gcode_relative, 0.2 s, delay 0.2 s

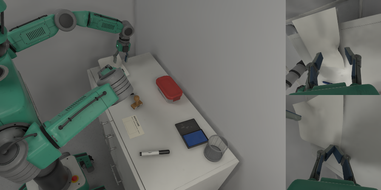R 518 189 834, 24 60 -76, -29 -71 -65, 0. L 646 259 873, -23 4 -97, 96 -14 -23, 63. Base. Camera 161 -704 1709, 38 56 -73, 83 -56 1

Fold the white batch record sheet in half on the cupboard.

T1 G91 G1 X0.0 Y0.0 Z0.0 A0.0 B0.0 C0.0 S0.3
T2 G91 G1 X-17.7 Y6.9 Z4.9 A-0.5 B-2.4 C0.0 S37.8
